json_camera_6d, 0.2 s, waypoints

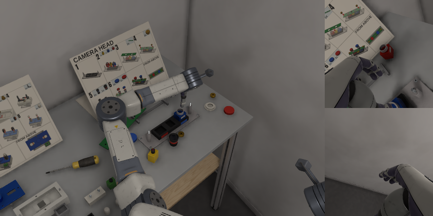R 434 291 867, 0 70 72, 95 -21 21, 96, tips 15 -12 123, 21 106 124, 4 106 125, -13 107 122, -28 104 102. L 62 -38 1428, 0 70 71, 52 61 -60, 58, tips 15 -10 125, 24 -83 126, 6 -84 125, -10 -41 65, -21 -39 59. Base. Camera 1097, 0 -70 -72
{"right": {"position": [0.434, 0.291, 0.867], "rotation": [-0.297, -0.686, 0.664, 0.955, -0.210, 0.210], "gripper": 0.096, "thumb": [0.015, -0.012, 0.123], "index": [0.021, 0.106, 0.124], "middle": [0.004, 0.106, 0.125], "ring": [-0.013, 0.107, 0.122], "little": [-0.028, 0.104, 0.102]}, "left": {"position": [0.062, -0.038, 1.428], "rotation": [0.854, -0.371, 0.364, 0.520, 0.611, -0.597], "gripper": 0.058, "thumb": [0.015, -0.010, 0.125], "index": [0.024, -0.083, 0.126], "middle": [0.006, -0.084, 0.125], "ring": [-0.010, -0.041, 0.065], "little": [-0.021, -0.039, 0.059]}, "base": [0.000, 0.000, 0.000]}

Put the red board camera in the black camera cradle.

{"right": {"position": [0.435, 0.291, 0.868], "rotation": [-0.297, -0.685, 0.665, 0.955, -0.210, 0.211], "gripper": 0.096, "thumb": [0.015, -0.012, 0.123], "index": [0.021, 0.106, 0.124], "middle": [0.004, 0.106, 0.125], "ring": [-0.013, 0.107, 0.122], "little": [-0.028, 0.104, 0.102]}, "left": {"position": [0.046, -0.082, 1.460], "rotation": [0.935, -0.253, 0.249, 0.355, 0.668, -0.654], "gripper": 0.058, "thumb": [0.015, -0.010, 0.125], "index": [0.024, -0.083, 0.126], "middle": [0.006, -0.084, 0.125], "ring": [-0.010, -0.040, 0.066], "little": [-0.021, -0.039, 0.060]}, "base": [0.000, 0.000, 0.000]}
